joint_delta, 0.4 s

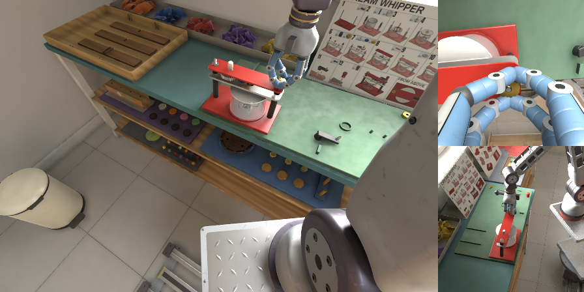R joints 5 14 119 2 48 122, 738 -29 178, -1 2 -100, -61 -79 -1, 0, tips 20 0 143, 18 8 147, -18 2 144, -18 -4 145. Torso joints 355. Head -5 56. Camera 301 184 534, 55 -5 -83, -9 -100 0

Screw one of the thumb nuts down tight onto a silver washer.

R499500501503495732500t499519488i500463473m500469479r500531478
